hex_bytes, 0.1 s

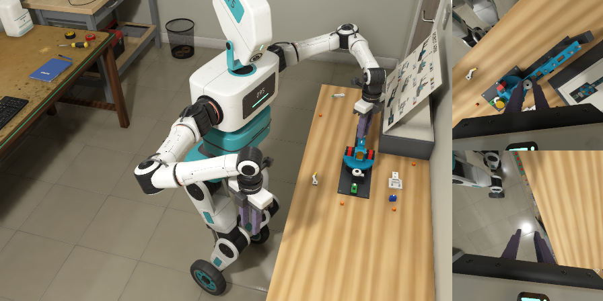R 31 1046 835, 0 100 0, 68 0 -74, 35. L 488 1134 1345, 0 100 0, 74 0 67, 23. Base. Camera 2110, -3 67 74, 100 4 0

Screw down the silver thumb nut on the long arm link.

800800800800800800B987FF7FF8007F681297DFF4800800800
